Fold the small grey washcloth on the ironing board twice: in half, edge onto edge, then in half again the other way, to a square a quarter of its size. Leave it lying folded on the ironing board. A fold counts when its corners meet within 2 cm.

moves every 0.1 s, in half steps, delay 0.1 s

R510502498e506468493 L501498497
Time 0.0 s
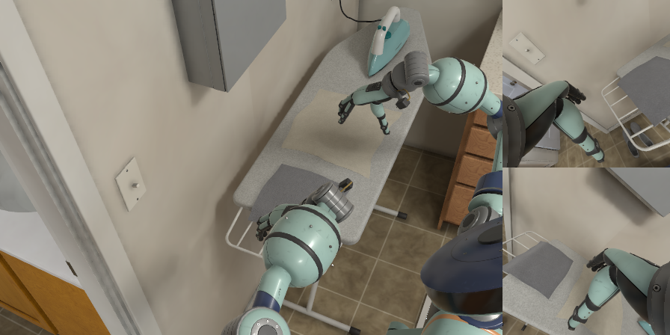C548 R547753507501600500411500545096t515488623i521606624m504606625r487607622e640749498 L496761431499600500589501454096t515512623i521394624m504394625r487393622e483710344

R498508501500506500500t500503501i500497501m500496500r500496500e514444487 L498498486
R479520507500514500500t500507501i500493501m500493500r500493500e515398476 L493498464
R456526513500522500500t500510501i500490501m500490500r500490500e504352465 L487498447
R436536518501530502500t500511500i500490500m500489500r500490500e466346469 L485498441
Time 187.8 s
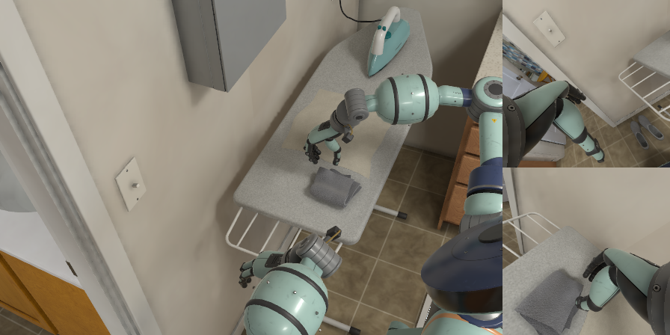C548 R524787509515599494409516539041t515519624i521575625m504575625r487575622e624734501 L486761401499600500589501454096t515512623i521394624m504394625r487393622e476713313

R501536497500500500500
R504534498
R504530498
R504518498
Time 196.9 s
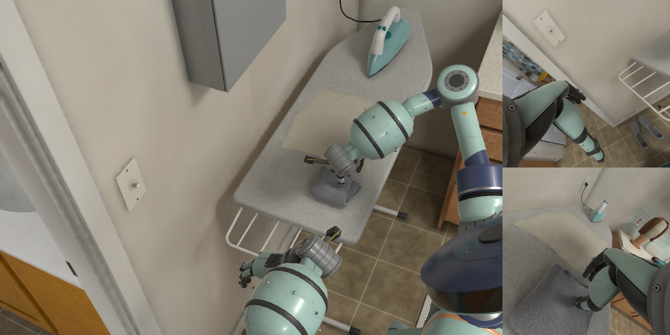C548 R539800507503600506543493590042t515518624i521575626m504576625r487576622e602721499 L486761401499600500589501454096t515512623i521394624m504394625r487393622e476713313

hold
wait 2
R504502500
hold
hold
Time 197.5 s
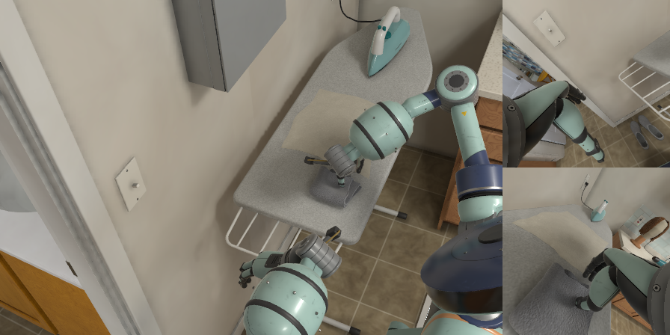C548 R539801507503600506543493590042t515518624i521575626m504576625r487576622e602721499 L486761401499600500589501454096t515512623i521394624m504394625r487393622e476713313

hold
R502500499t500501500
hold
hold
R504500500
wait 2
R504504498
R504506498
hold
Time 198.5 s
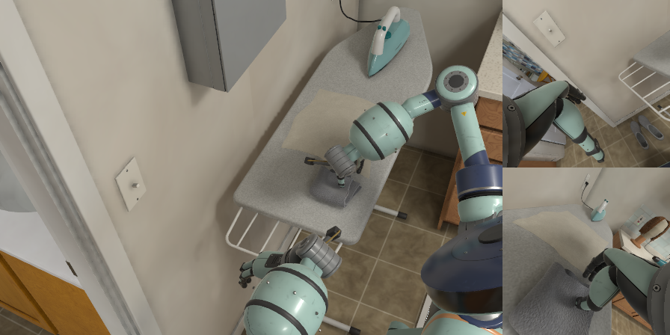C548 R539802507503600506543494590042t515518624i521575626m504576625r487576622e602722499 L486761401499600500589501454096t515512623i521394624m504394625r487393622e476713313

R504500500
Rt500500501
hold
hold
hold
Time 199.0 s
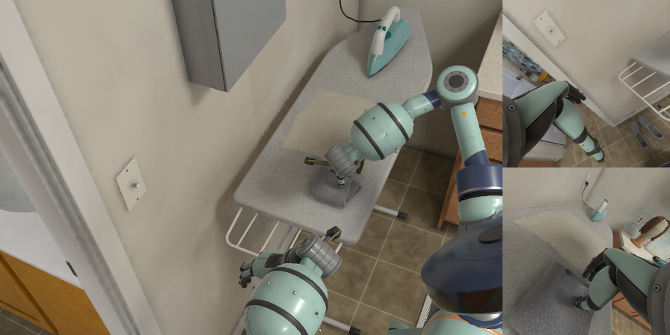C548 R539801507503600506543494590042t515518625i521575626m504576625r487576622e602722499 L486761401499600500589501454096t515512623i521394624m504394625r487393622e476713313

Rt500503500i500498500m500498500r500497500
R502502499t500507500i500494500m500495500r500494500
R501502497498500501500t500507499
R502502495t500507499i500494500m500495500r500494500
R503502497t500507499i500494500m500495500r500494500
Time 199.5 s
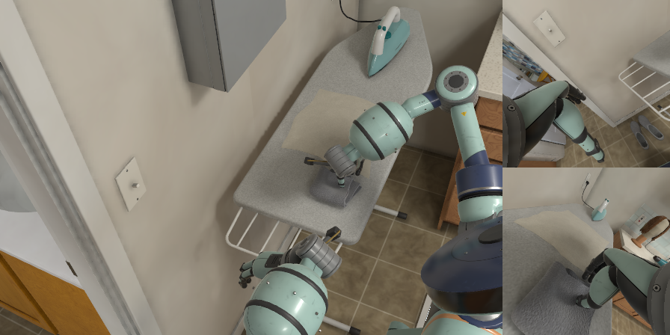C548 R538801506502600505543495590034t515522625i521570626m504571625r487571622e602722499 L486761401499600501589501454096t515512623i521394624m504394625r487393622e476713313

R503502497i500494500m500495500r500494500
R502502495i500494500m500495500r500494500
R502502495t500505500i500494500m500495500r500494500
R502502495t500505500i500493500m500495500r500494500
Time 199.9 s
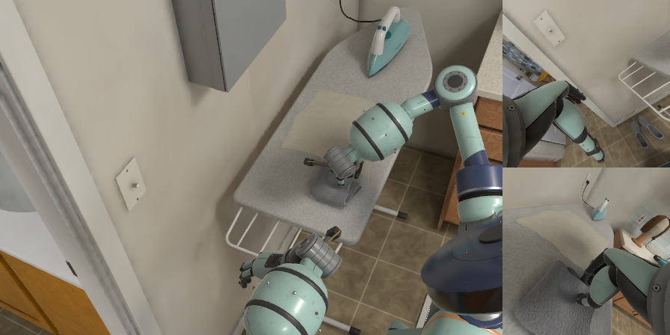C548 R538802505502600505543495590024t515526624i521564626m504565625r487563622e602721499 L486761401499600500589501454096t515512623i521394624m504394625r487393622e476713313

R502504495t500505500i500493500m500495500r500494499
Rt500506500i500493500m500495500r500494499
R503502497t500506500i500492499m500495500r500494500
R502502495t500506500i500492499m500495500r500495500
